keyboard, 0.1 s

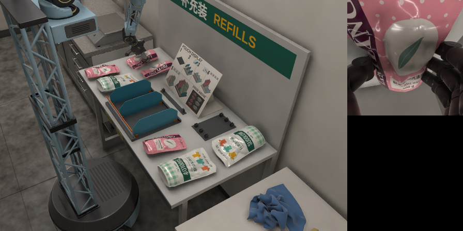R -214 1263 2117, 29 84 45, -55 -23 80, 72, tips 0 -53 176, 30 42 177, 0 42 178, -30 40 178. Camera 1301, 0 66 75, 100 0 0

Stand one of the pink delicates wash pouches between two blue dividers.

> x36 thumb 0 4 0 index 0 -4 0 middle 0 -4 0 ring 0 -3 0
